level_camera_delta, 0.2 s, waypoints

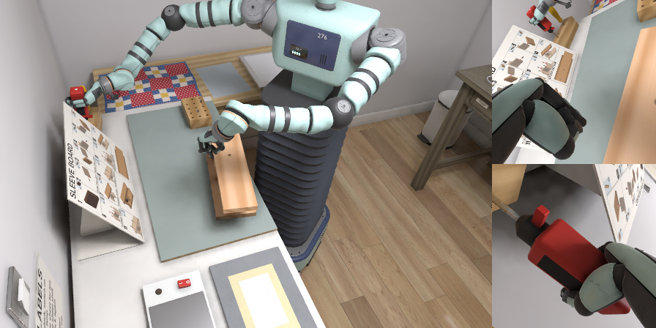R -574 806 1098, -99 10 -8, 8 -4 -100, 7, tips 12 31 101, 15 54 102, 3 48 100. L -65 804 842, 8 100 -3, 93 -9 -36, 0, tips 18 -37 68, 15 -40 105, 5 -37 62. Base. Camera 1867, 3 70 71, 100 -5 0

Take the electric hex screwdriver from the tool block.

R500487501500500500493t504528484i502480493m500500500 L500500500t500500500i500500500m500500500 B500500500
